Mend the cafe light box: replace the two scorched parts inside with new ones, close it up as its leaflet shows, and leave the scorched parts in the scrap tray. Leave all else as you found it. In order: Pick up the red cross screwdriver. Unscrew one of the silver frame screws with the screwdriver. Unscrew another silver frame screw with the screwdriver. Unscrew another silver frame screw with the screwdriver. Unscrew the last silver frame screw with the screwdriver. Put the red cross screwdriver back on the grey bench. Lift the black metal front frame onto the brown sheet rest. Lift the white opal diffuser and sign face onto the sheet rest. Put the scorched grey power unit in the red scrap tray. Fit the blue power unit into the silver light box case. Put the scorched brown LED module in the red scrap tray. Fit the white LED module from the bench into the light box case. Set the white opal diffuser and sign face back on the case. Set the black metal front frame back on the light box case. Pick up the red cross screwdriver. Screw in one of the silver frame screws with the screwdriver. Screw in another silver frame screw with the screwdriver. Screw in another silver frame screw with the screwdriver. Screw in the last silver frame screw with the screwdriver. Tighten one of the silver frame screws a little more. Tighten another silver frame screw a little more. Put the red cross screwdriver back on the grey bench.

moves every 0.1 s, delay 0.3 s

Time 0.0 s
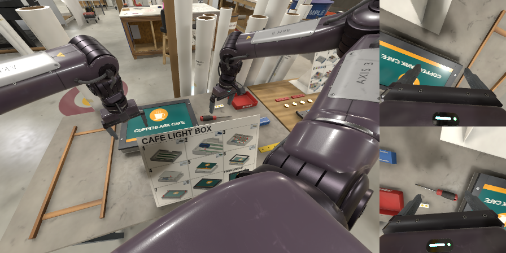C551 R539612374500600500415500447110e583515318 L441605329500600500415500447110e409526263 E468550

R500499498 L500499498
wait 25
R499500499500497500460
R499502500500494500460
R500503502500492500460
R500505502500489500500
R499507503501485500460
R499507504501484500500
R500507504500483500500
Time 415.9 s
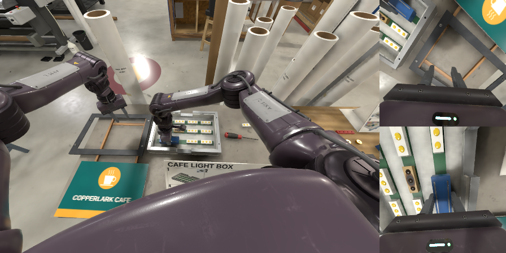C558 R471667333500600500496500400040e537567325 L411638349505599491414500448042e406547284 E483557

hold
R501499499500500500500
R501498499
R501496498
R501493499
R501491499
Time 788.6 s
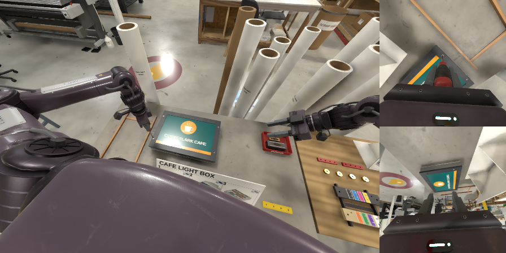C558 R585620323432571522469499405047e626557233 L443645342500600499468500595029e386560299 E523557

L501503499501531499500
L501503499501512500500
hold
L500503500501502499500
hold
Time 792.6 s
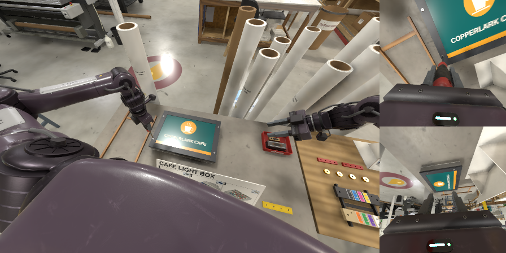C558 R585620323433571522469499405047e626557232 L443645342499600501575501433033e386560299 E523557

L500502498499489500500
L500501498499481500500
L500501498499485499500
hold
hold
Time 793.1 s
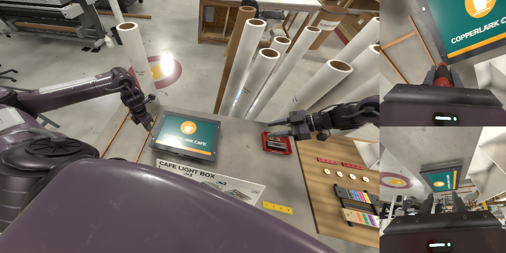C558 R585620323433571522469499405047e626557232 L443645342500600501580501440033e386560298 E523557

L500502498499520500500
L499503497499540500500
L499504497500531500500
hold
L499504498499504500500
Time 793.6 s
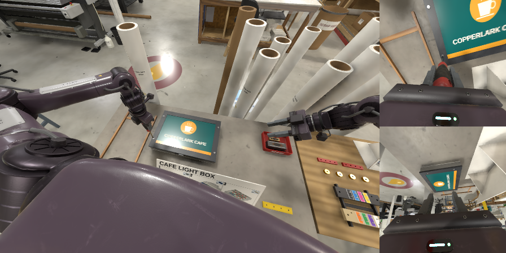C558 R585620323433571522469499405047e626557232 L443645342500600500571500430033e386560298 E523557

hold
hold
L499504498499516500500
L499504498500527500500
L499504498500520500500
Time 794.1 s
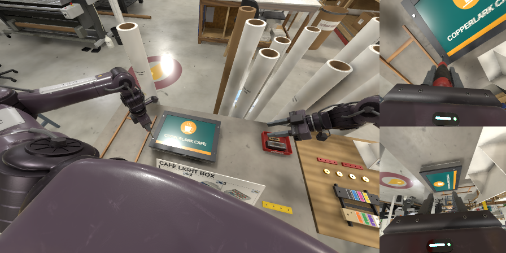C558 R585620323432570522469499405047e626557233 L443645342500600500558501419033e386560299 E523557

L499504498499509500500
hold
hold
L500500498
L500497497
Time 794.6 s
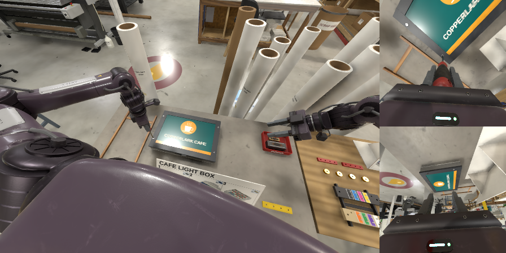C558 R585620323432570522469499405047e626557233 L443645342500600500537500407033e386560299 E523557

L500492497
L500489497500501499500
L501488497500497500500
L501488498500491500500
L502494498500484500500
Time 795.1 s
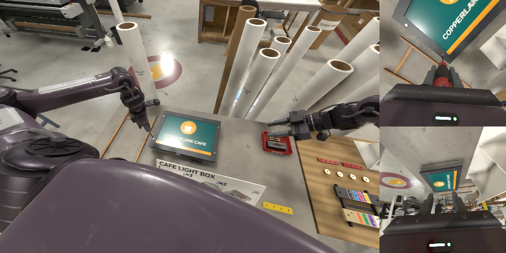C558 R585620322433571521469499405047e626557231 L443645340500600500536500407033e386558296 E523557

L501500499500476500500
L500501500500467500500e502501504
L499501501500460500500
L500499501500455500500
L500500498500450500500
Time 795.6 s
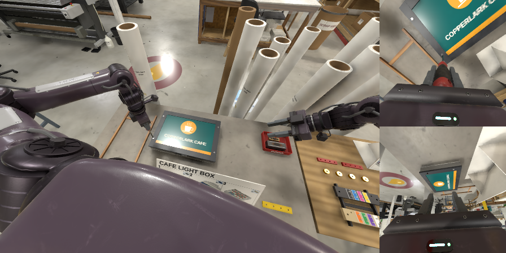C558 R585620323432570522469499405047e626557233 L443642341500600500563500422033e386558299 E523557

L500499498500448500500
L500499499500448500500
L500499500500448500500
L500499500500448500500
L499499500500448500500
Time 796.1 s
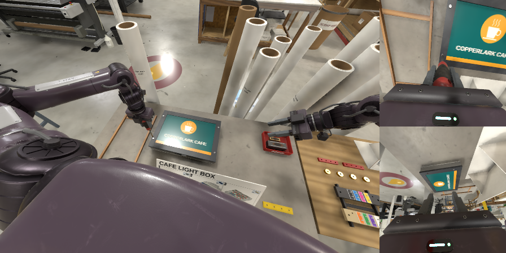C558 R585619323433571522469499405047e626557232 L443641342500600500599500512033e386558298 E523557

L499499499500447500500
L499499498500447500500
L499499498500448500500
L499499499500448500500
L499499499500448500500
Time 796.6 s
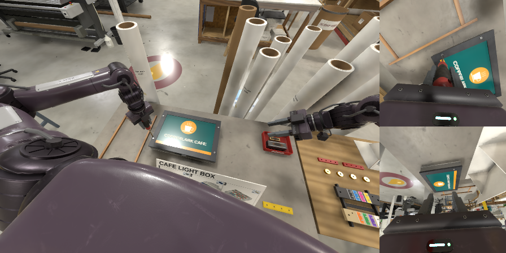C558 R585619323433571522469499405047e626557232 L443641342500600500552500585033e386558298 E523557

L499500499500448500500
L500500498500447500500
L500499498500447500500
L500499498500449500500
L500499498500452500500
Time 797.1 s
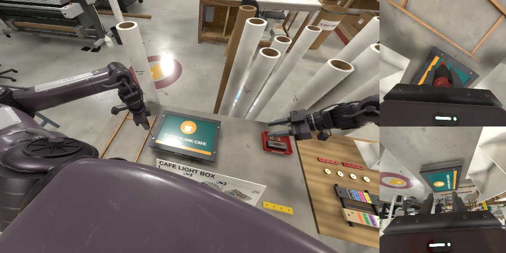C558 R585619323433571522469499405047e626557232 L442642342500600500457500590033e386558298 E523557

L500499498500457500500e502499502
L500499498500465500500
L499499498500472500500
L499499498500480500500
L500499499500487500500
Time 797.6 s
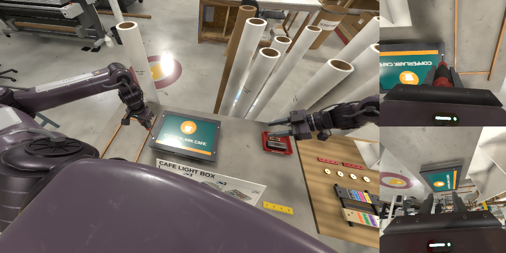C558 R585620323433571522469499405047e626557232 L443642342500600500403500523033e386558298 E523557

L500499499500494500500
hold
hold
L500499498
hold
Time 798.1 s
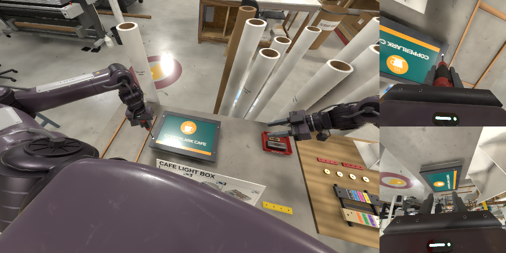C558 R585620323433571522469499405047e626557232 L443642341500600500400500496033e386559298 E523557

L500500498
L500502499
L500504499
L500505499
L500505499
L500504499
L500504499
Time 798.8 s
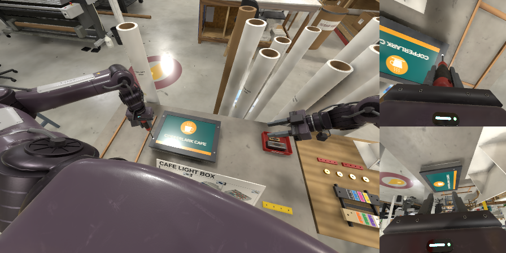C558 R585620323433571522469499405047e626557232 L443644341500600500400500496033e386559298 E523557

L500504498
L500505498501506500500
L500505499500514500500
L499505500500524500500
L499505500500533499500
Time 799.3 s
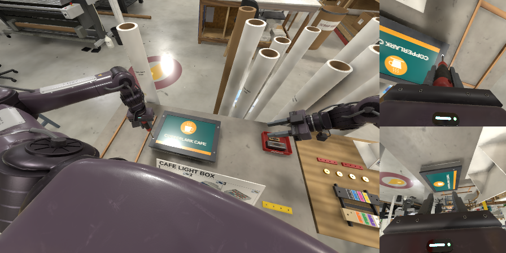C558 R585620323432570522469499405047e626557233 L443645342499600501400499499033e386560299 E523557

L499505500500542499500
L500505499500549500500
L500504499501552500500
L500504499501551500500
L500504500500546500500
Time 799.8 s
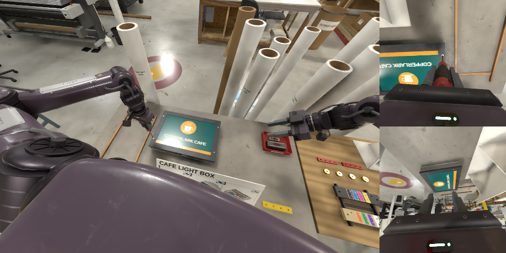C558 R585620323432570522469499405047e626557233 L443645342500600500415500553033e386560299 E523557

L500504500500538500500
L499504499501529500500
L499504499502524500500
L500504500501517500500
hold
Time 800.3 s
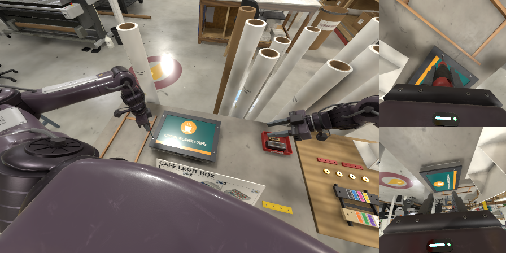C558 R585620323432570522469499405047e626557233 L443645342500600499480501598033e386560300 E523557

hold
L499504499
L499504499502507500500
L499504499502520500500
L499504499501536500500
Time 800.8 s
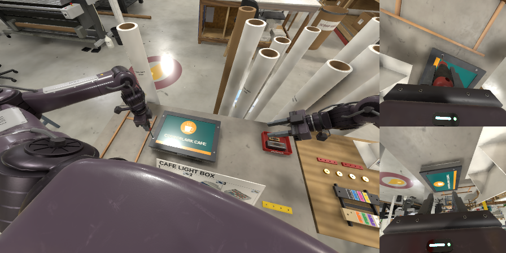C558 R585620323432570522469499405047e626557233 L443645342500600499492501600033e387561300 E523557

L499504500501544500500
L500504499501543499500
L499504500501527500500
L499504500502513500500
L500504500501507500500
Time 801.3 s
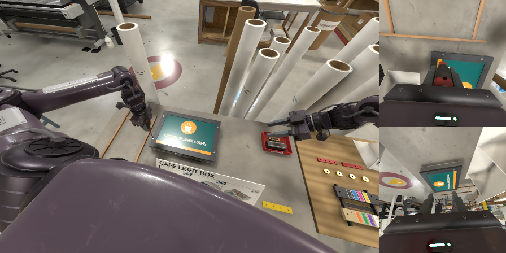C558 R585620323432570522469499405047e626557233 L443645342500600499538501593032e387561300 E523557

hold
hold
L500504499501520499500
L500504498501537499500
L501503498501546499500
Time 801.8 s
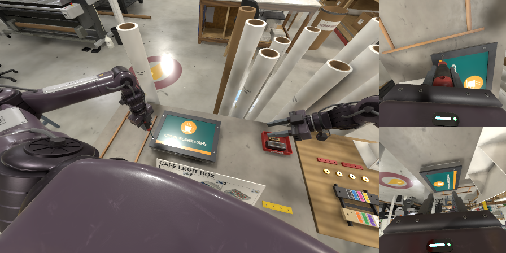C558 R585620323432571522469499405047e626557233 L443645343499600499551501586033e387561300 E523557

L501503498501546499500
L501503498500532498500
L501503499500517499500
hold
hold
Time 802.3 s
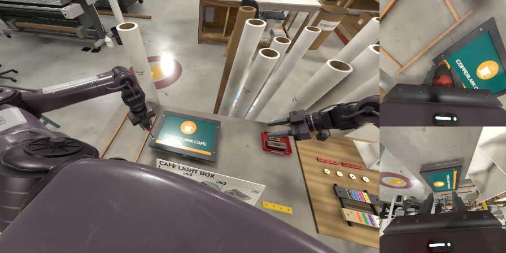C558 R585620323432571522469499405047e626557233 L443645342500600500587501549033e387560299 E523557

L501503498501521499500
L501504498500537499500
L501504498500546499500
L501504497499544498500
L501504497499529498500
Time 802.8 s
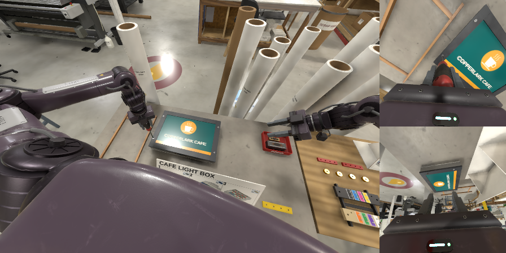C558 R585620323432571522469499405047e626557233 L443645343498600500598502520033e387561300 E523557

hold
hold
hold
L500498498
L500493498
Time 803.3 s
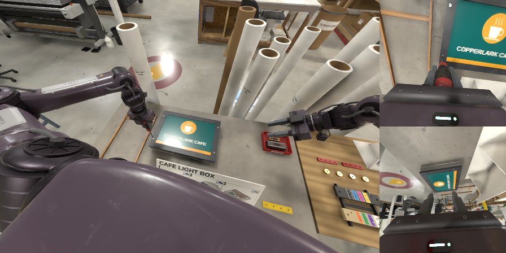C558 R585620323432571522469499405047e626557233 L443645342500600500598500481029e386560299 E523557

L500485498
L501479498e500491502
L504480498501499500500
L508487499501495501500e506498509
L515495499500489500500
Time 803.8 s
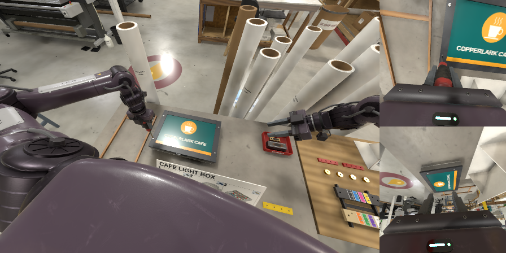C558 R585620322433571521469499405047e627557230 L444642341501600499598499480029e386557297 E523557

L520500504500483500500e514503520
L526502505499478500500e519501525
L533499508500473500500
L538498507500469500500
L541497506500466500500
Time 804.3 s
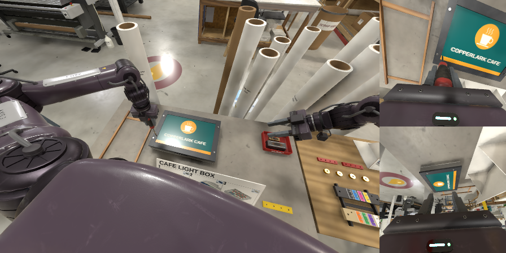C558 R585619323433571522469499405047e626557232 L452639344500600500600500505029e391557306 E523557

L542496506501464500500
L542498506501464500500
L543500506500464500500
L543500507500464500500
L542500507500465500500
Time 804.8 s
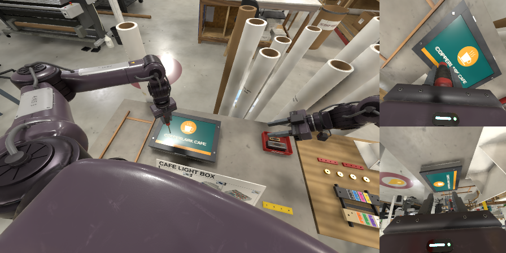C558 R585619322433571522469499405047e626557232 L474639348500600500577500564029e408558321 E523557

L542500507500465499500
L542500507501464499500e551448516
L542500507501464500500e555441513
L542497511501459500500
L542498510500462500500e549492504
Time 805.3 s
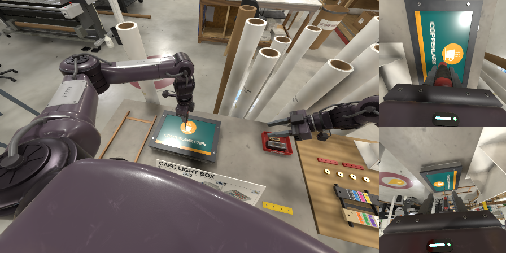C558 R585619322433571522469499405047e626557231 L498639351500600499524500597029e429553331 E523557

L541502506500464500500e548501501
L541502507501464500500
L540502507500465499500e547506495
L540501507500465499500
L537501506501468499500
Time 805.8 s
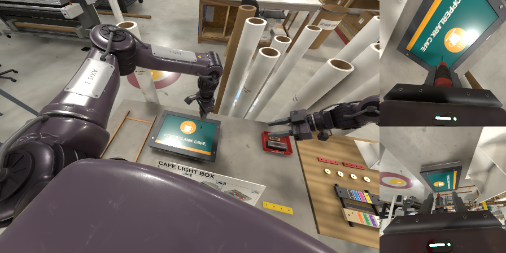C558 R585618322432570522469499405047e625556231 L524639357499600500447500585029e456544333 E523557

L532502503501471500500
L526501504501476500500
L521500504500481499500
L513500502500487499500
L507499501501492500500
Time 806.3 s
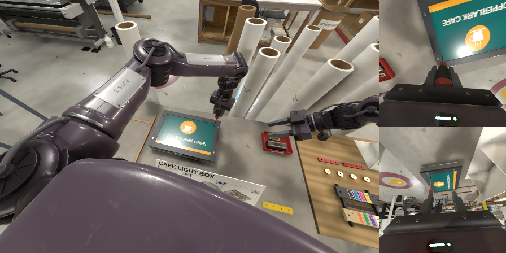C558 R585619322432570522469499405047e625557231 L542641361499600500411499545029e478550328 E523557

L502499499500496500500
hold
hold
hold
hold
